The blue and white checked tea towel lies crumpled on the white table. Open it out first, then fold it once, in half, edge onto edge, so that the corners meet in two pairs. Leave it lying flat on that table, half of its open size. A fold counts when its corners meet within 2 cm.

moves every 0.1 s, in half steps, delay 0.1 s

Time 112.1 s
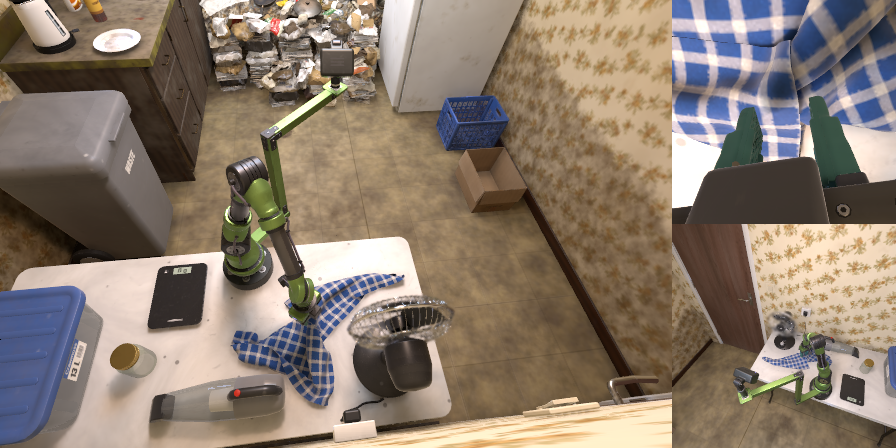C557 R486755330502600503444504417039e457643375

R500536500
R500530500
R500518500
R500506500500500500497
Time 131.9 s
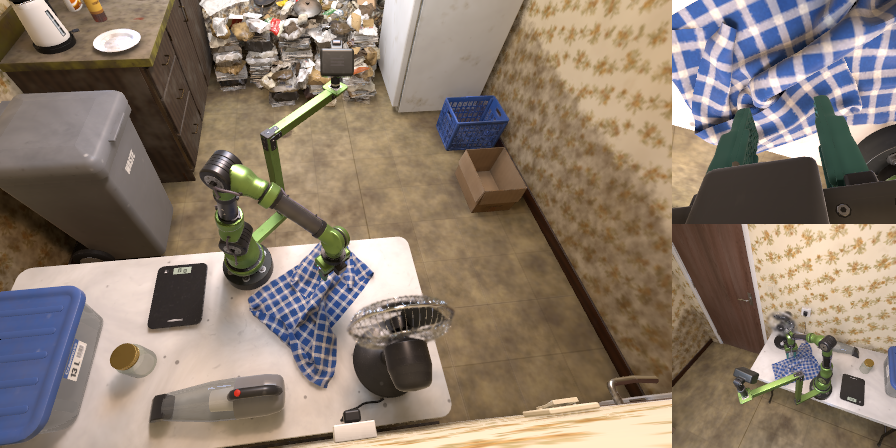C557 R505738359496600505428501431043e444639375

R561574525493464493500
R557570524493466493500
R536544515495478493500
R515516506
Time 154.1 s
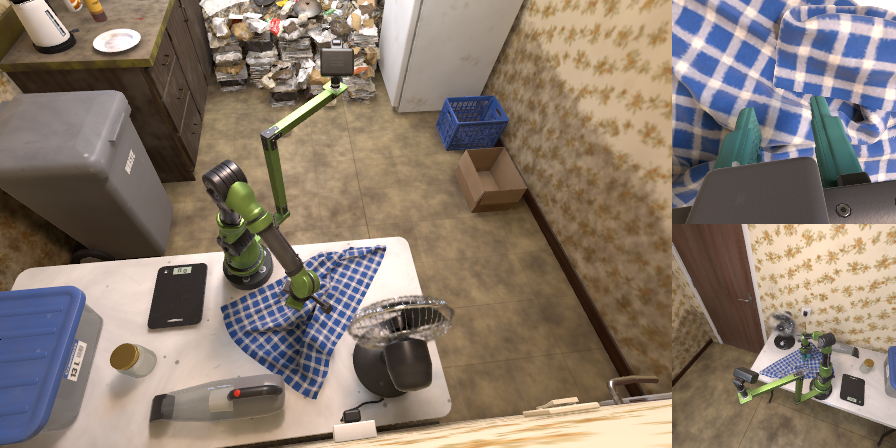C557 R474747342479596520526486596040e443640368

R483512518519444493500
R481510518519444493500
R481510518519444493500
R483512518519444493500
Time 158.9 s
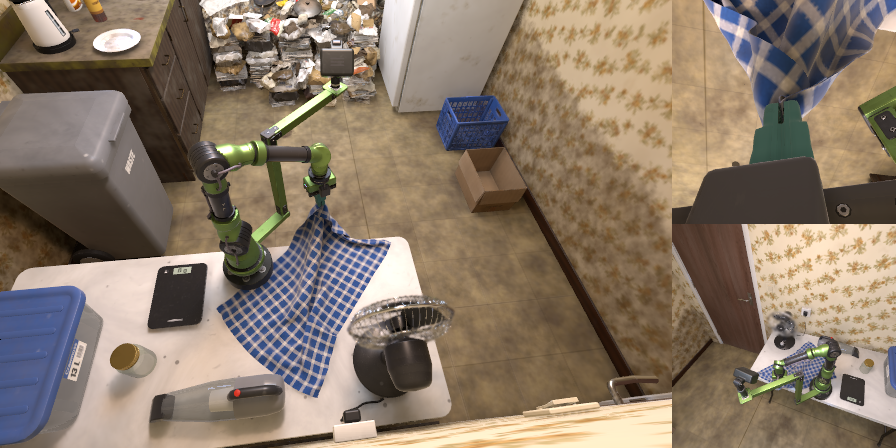C557 R493726421500600500413499451002e431638381

R520558577502460498500
R515564565502466498500
R513566552502474500500
R510570542502478500500
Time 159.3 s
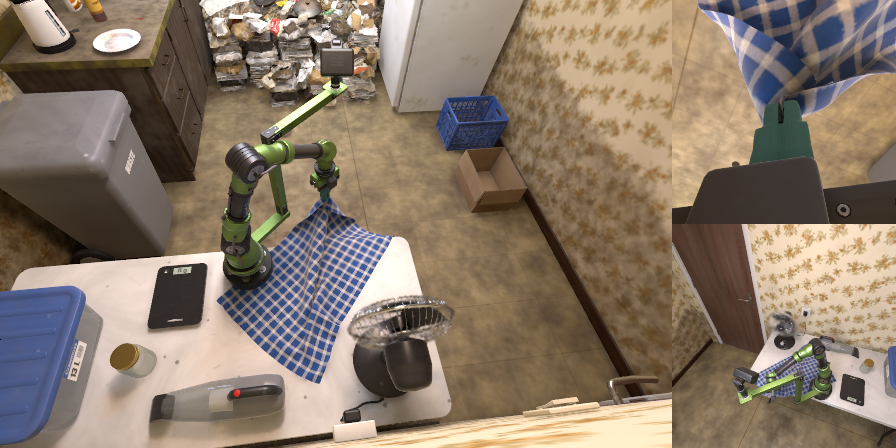C557 R497741437500600500431499428002e456643385

R508568533500478498500
R503544521500486498500
R501516506
hold
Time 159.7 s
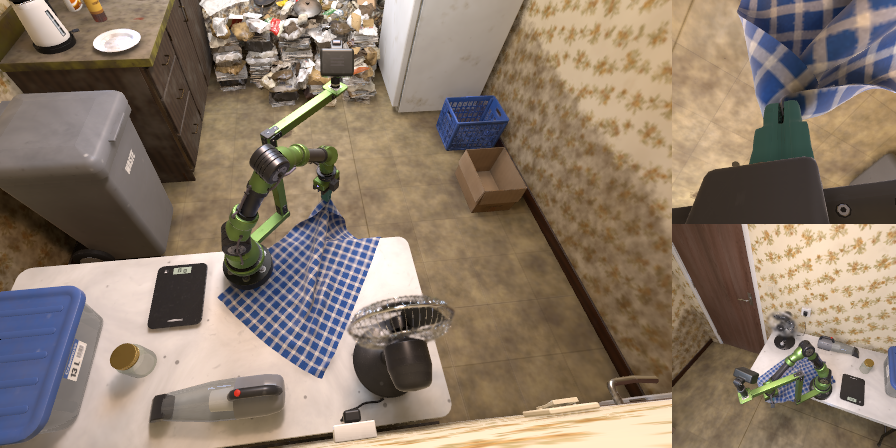C557 R498750442500600500438500421002e464647389

hold
hold
hold
hold
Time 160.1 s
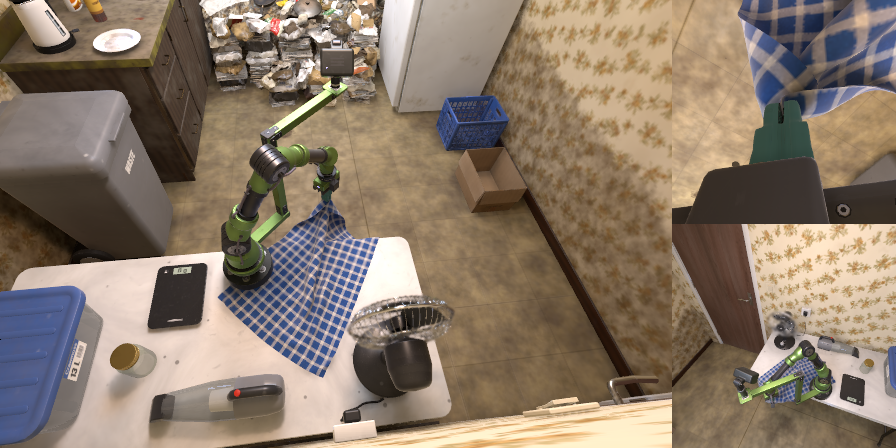C557 R498750442500600500438500421002e464647389

hold
hold
hold
hold
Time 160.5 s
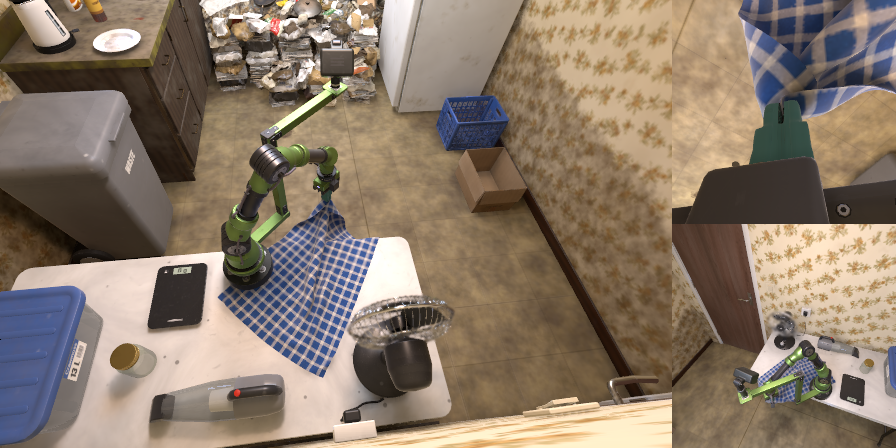C557 R498750442500600500438500421002e464647389

hold
hold
hold
hold
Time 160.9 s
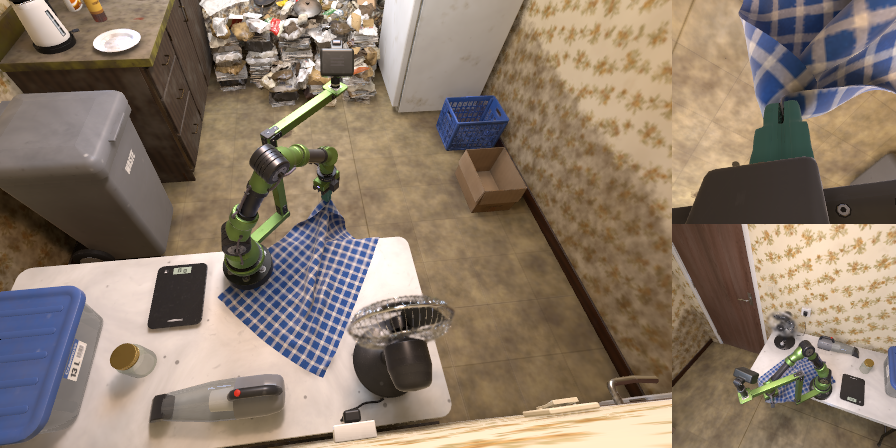C557 R498750442500600500438500421002e464647389

R503466480500512500500
R507432461500524500500
R508418453500530500500
R509420451500530502500
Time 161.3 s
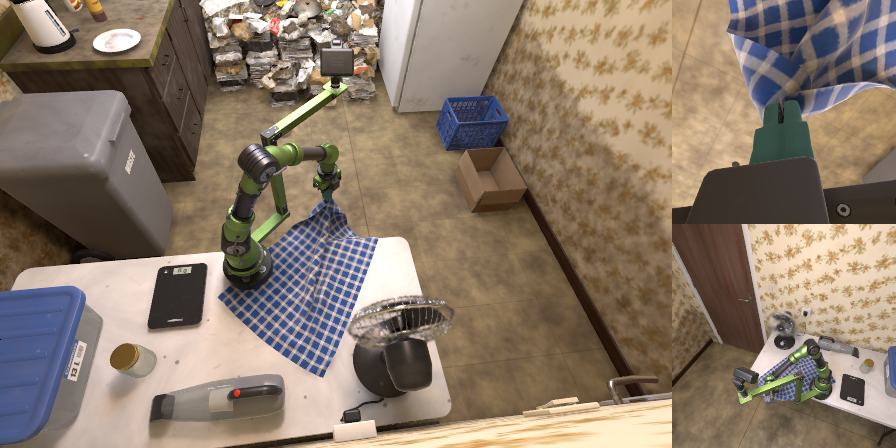C557 R499739435501600500428501431002e455642384

R508426443500530502500
R507434434500532500500
R504446424500540500500
R503458416500546502500
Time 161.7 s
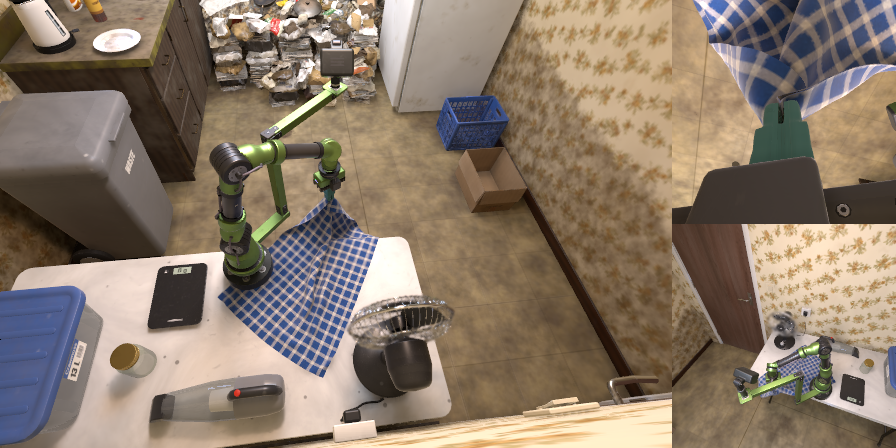C557 R500726424501600501415501447002e444639381

R502470411498548502500
R500480409498548500500
R499492405498548500500
R499502405500546500500
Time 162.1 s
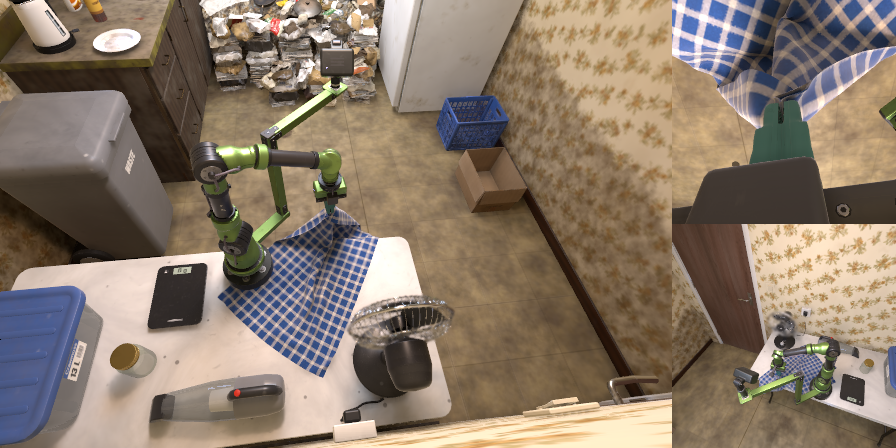C557 R501720402500600500401501485002e430638380

R501514407500544502500
R500522409500544502500
R500534411498540500500
R499542415498538500500
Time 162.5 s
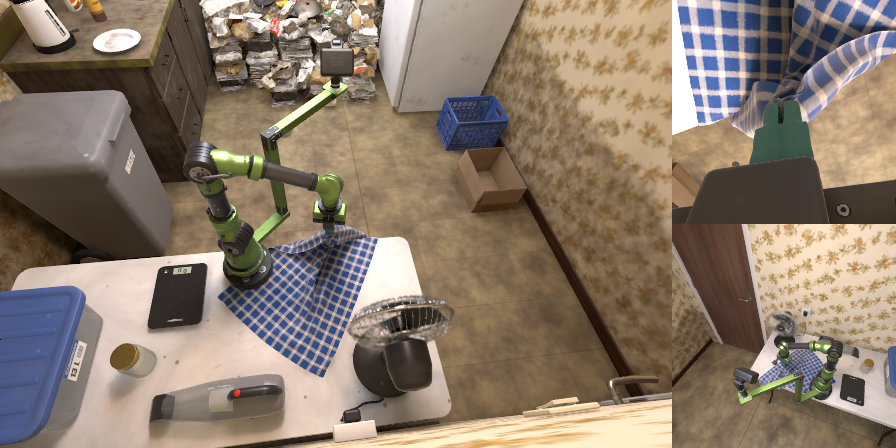C557 R501724383500600501401500517002e429638380

R501548419498536500500
R503552422500534500500
R500556423500534500500
R500560425498534500500
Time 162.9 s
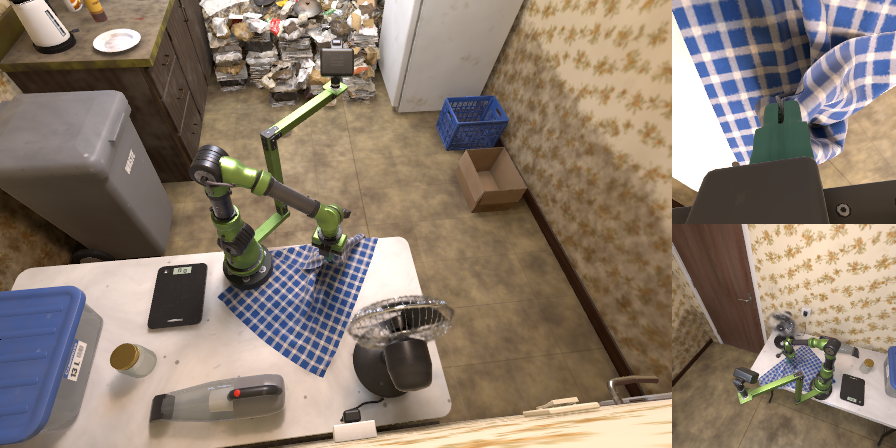C557 R501734368500600501408499538002e433638378

R501564432498530500500
R503568436498526500500
R502574444498520498500
R502574454500516498500
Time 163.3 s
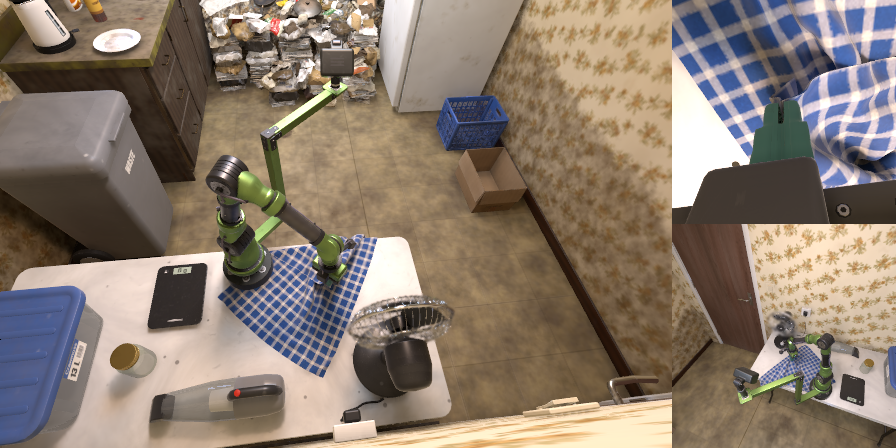C557 R501750352500600500419500558002e447640369

R502548472500510500500
R501516490
hold
hold
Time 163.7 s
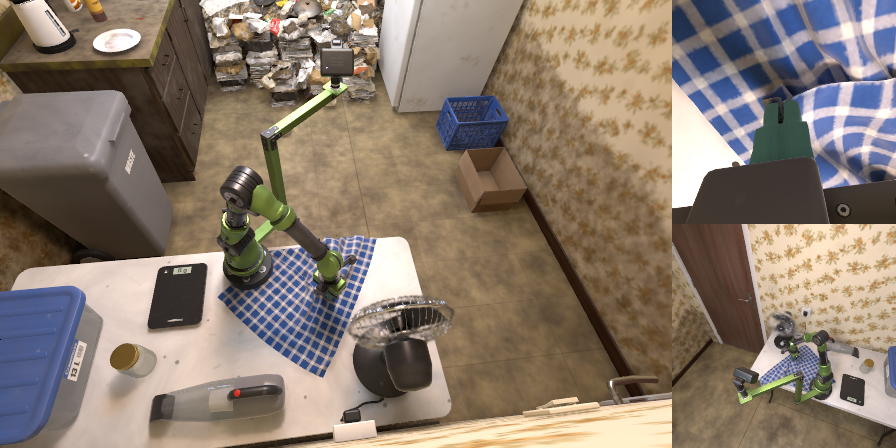C557 R502756348500600500421500562002e452642366

hold
hold
hold
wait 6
R507466481488500486500
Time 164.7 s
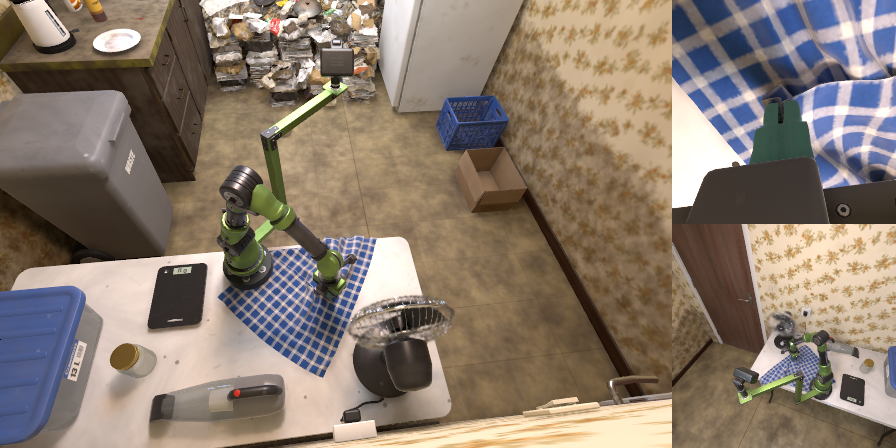C557 R502756349500600500421500562002e452642366

R514436459478500471500
R522434444469500459500
R525456439465502459500
R517494452470502466500
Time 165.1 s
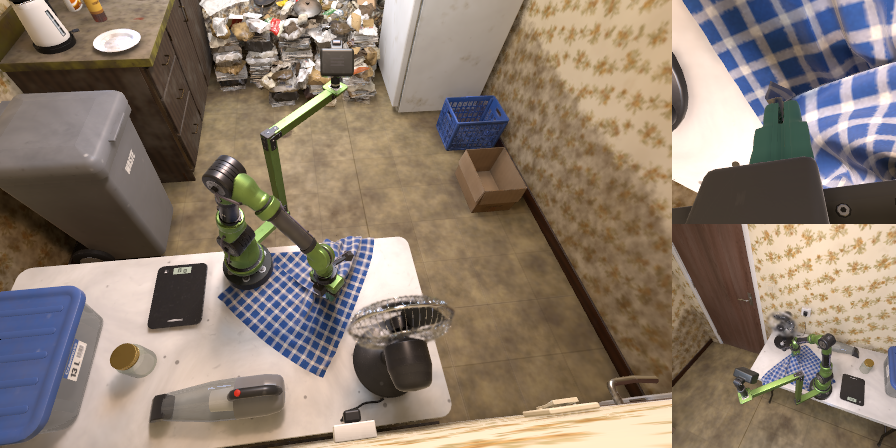C557 R505745340522596483424527559002e438639373

R506532475481500477500
R490552503495500493500
R475556521505500505500
R461552531514500516500
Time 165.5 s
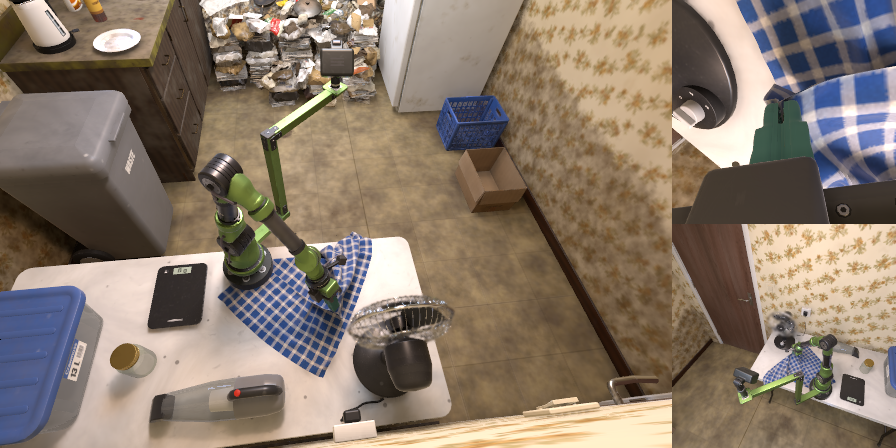C557 R506750336534590473429543556002e441639372

R456550538521500527500
R454546542524500530500
R458540541523500527500
R472524526514500516500
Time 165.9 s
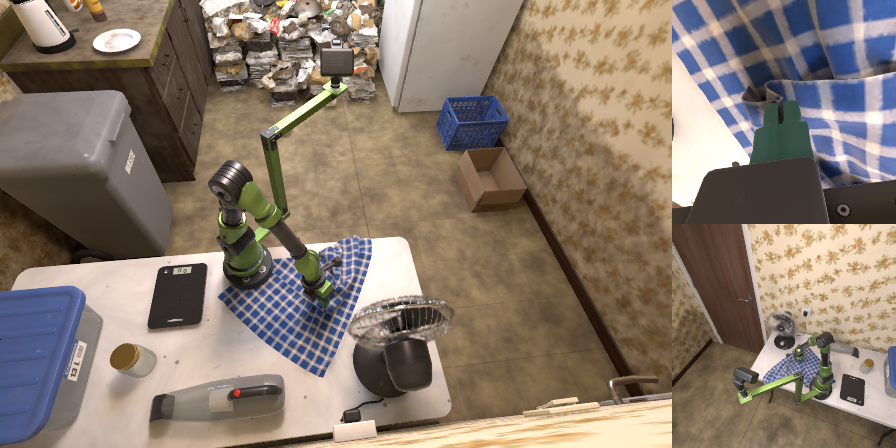C557 R497761343518597485424524560002e446641368

R490508511505500507500
hold
hold
hold
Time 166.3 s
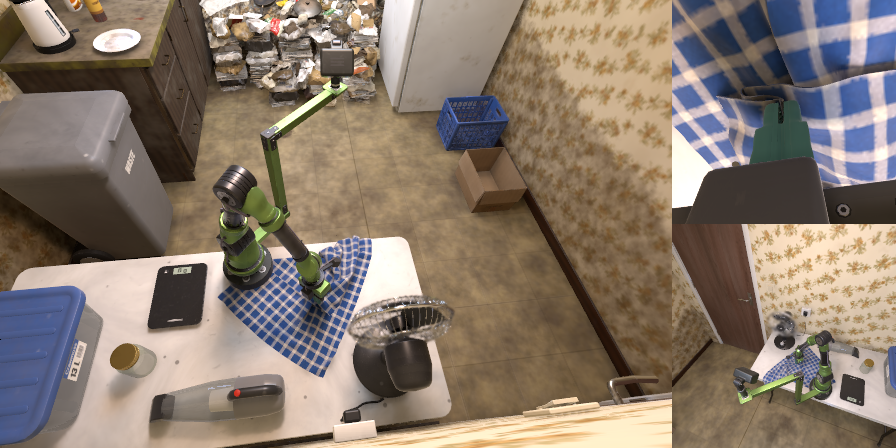C557 R494764346511599491422514561002e449641366

hold
hold
R500500500500500500533
hold
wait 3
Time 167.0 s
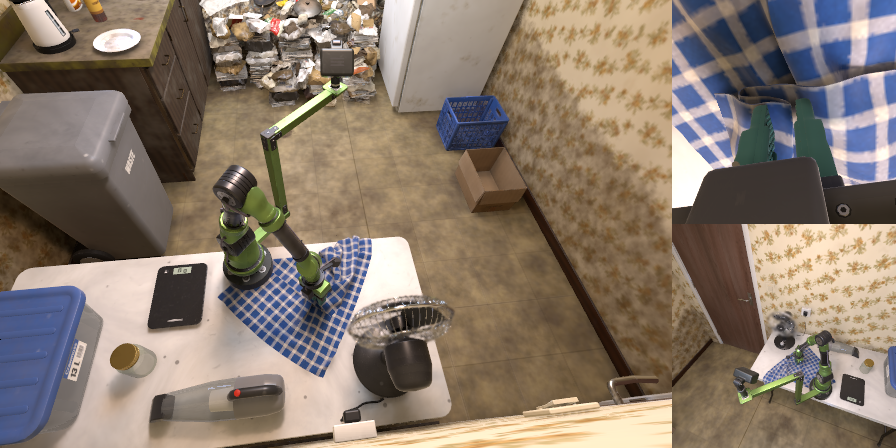C557 R494764346511599491422514561034e449641366

hold
R500488500
R500464500
R500446500
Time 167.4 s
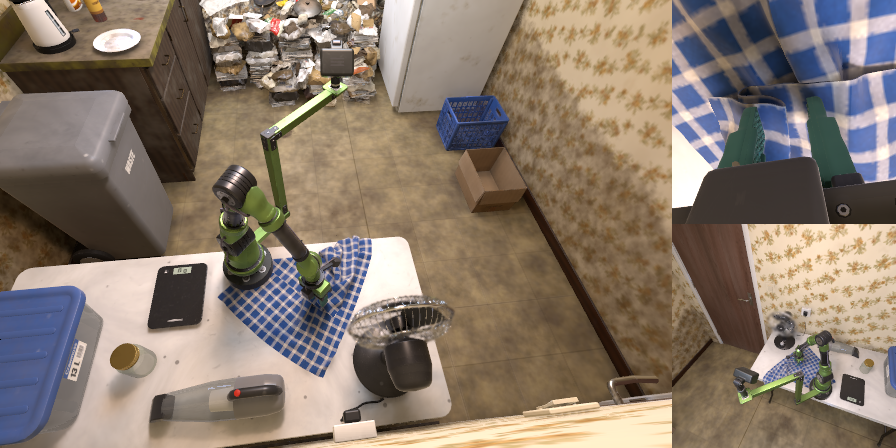C557 R494762346511599491422514561035e445640368

R500442498
R501456476498500498490
R505484436493500491500
R507504406490500486479
